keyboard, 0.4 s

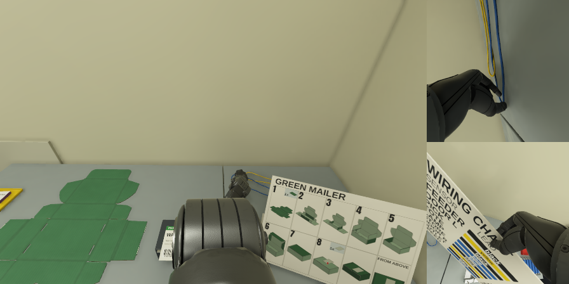R 288 159 -794, -17 98 10, 87 19 -46, 0, tips 13 33 104, 18 44 105, 4 43 104, -9 41 102, -23 40 91. L 109 702 684, -45 64 62, -80 3 -61, 6, tips 12 -26 104, 13 -53 106, 5 -36 62, -8 -34 55, -18 -33 50. Base. Head 86 34. Camera 1562, 0 56 83, 100 0 0

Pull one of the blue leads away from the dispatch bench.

R> ring -1 1 0 L> x6 thumb 0 -4 0 index 0 6 0
